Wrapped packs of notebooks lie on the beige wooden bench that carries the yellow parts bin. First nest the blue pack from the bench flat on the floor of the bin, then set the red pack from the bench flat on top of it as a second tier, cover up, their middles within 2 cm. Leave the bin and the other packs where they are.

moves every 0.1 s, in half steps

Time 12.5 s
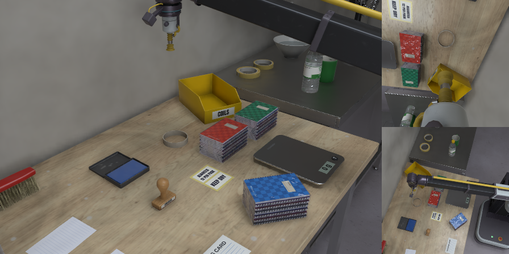C529 R483582505499600502404499528040e505540493

hold
R510504490502500503500
R522508473505500509500
R541514451508500517500
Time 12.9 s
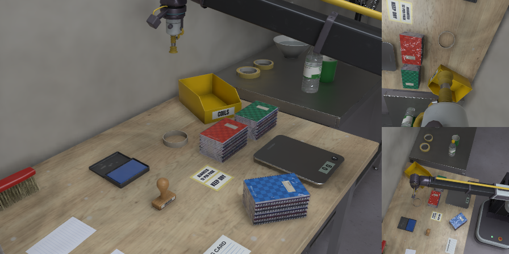C529 R486583501494600504404494528040e509541490

R554520436511500524500
R561524428513500530500
R561524428513500533500
R558524431511500534500
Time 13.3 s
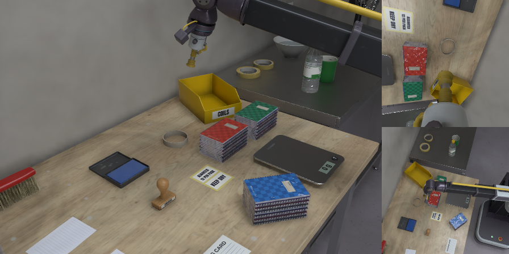C529 R499588486473595513408470526040e531547472

R558526431511498534500
R559528429511498534500
R562530427511500534500
R564532423507500532500
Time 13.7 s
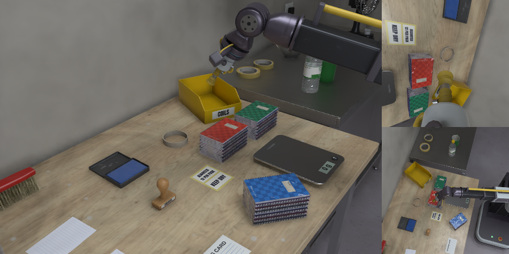C529 R512594470450584520419446522040e555558454

R564534423505498529500
R563538424500498513500
R561542425491498489500
R558542428488498474500
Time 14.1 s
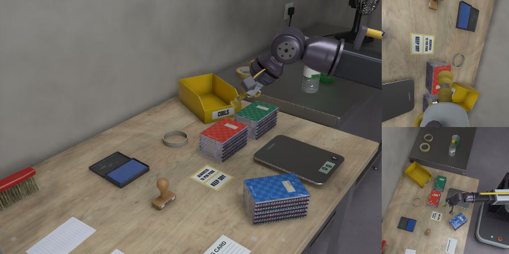C529 R525603454447583518420444522040e573567439

R554544433486498468500
R554548436486500465500
R551550438486500465500
R551554441488500464500
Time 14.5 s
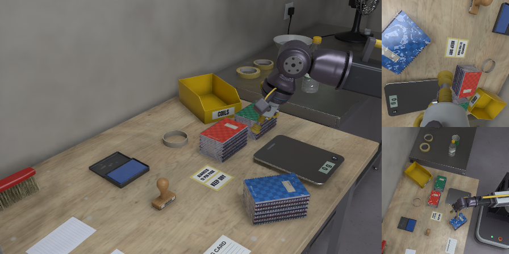C529 R535612442466594510410465526040e575571431

R547558443488500464500
R544568449489500466500
R537576454490498467500
R529570465493498475500
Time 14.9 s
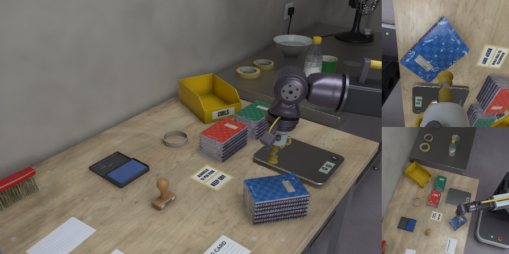C529 R545628430493600501404493528040e573580425

R519556478497500482500
R511540489499500488500
R504520495498500494500
hold
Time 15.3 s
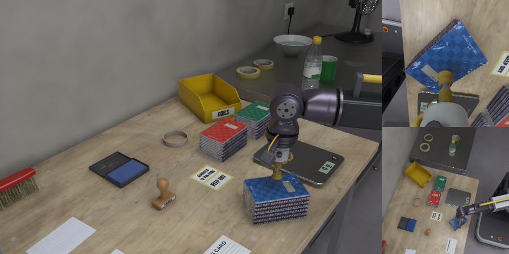C529 R547635427500600500404500528040e572588423

R500500500
hold
R500504500500500500460
R501518502
R503528500
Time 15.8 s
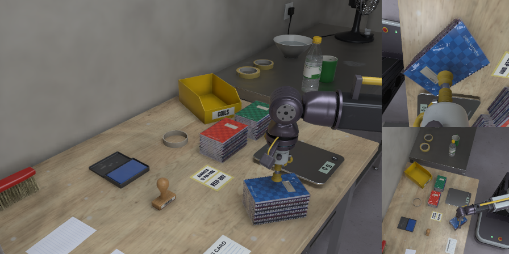C529 R547637427500600500404500528040e572589423

R502528499
R499524498
R500522500
R500516500
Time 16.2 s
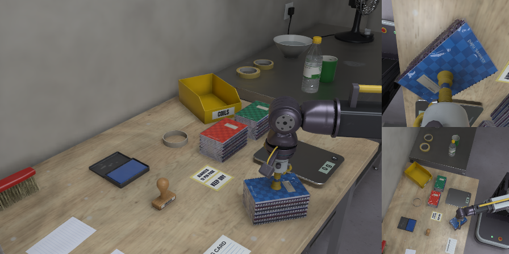C529 R547643427500600500404500528000e572594423

R500508500
hold
hold
R500500500
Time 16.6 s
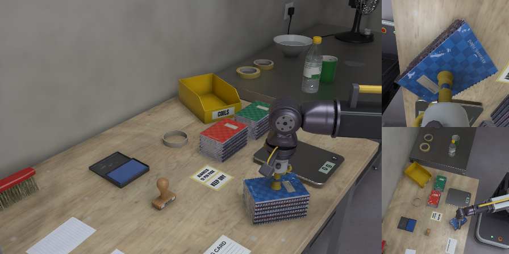C529 R547643427500600500404500528000e572594423

R500492500
R500480500
R500462500
R501446502
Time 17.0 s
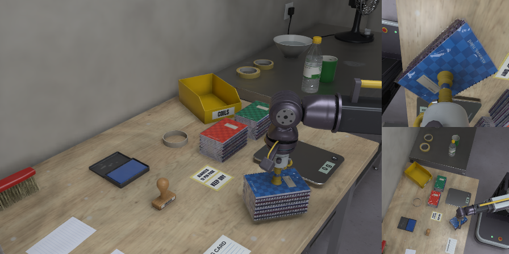C529 R547638427500600500404500528000e572591423

R501432502
R499424506
R497428510
R495442514
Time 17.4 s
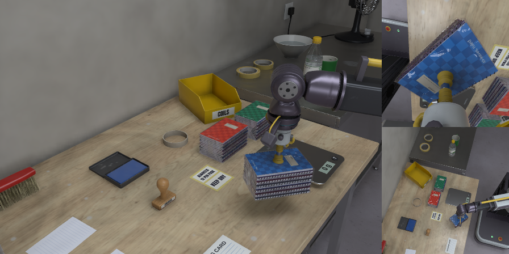C529 R547625429500600500404500528000e571579424

R497456515
R499476508
R500490503
hold
hold
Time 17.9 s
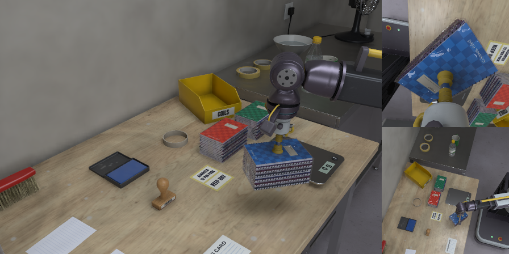C529 R547619431500600500404500528000e571574425

R497482515500502500500
R493466533500504500500
R485462559500510500500
R481470580500514500500
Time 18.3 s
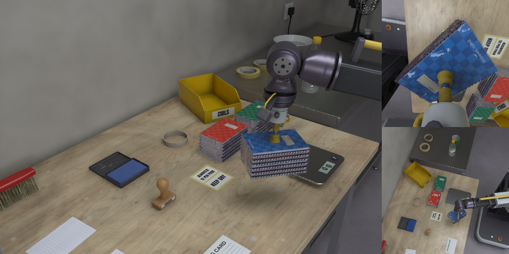C529 R545614437500600500405500531000e569570431

R475480595500520500500
R475490602500524500500
R474496604502526499500
R476496604502528499500
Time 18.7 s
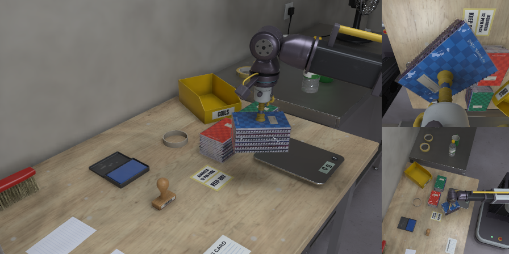C529 R540612459500600500412500547000e562568450

R475496602500530500500
R475496605500532500500
R474498604501534502500
R475498605501536502500
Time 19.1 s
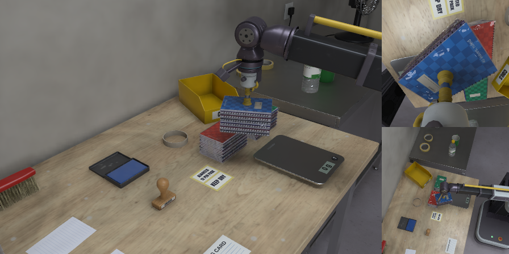C529 R534612481500600500425500566000e556568470

R475496605500536500500
R474496604500536500500
R475496602502536499500
R476496604502536499500
